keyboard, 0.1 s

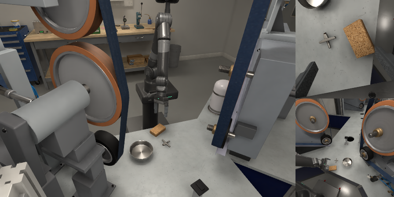R 95 779 990, -3 91 -41, -52 34 79, 110. Camera 938, 0 55 83, 100 -1 0

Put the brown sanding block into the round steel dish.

> d2 f11 w1 q1 j4
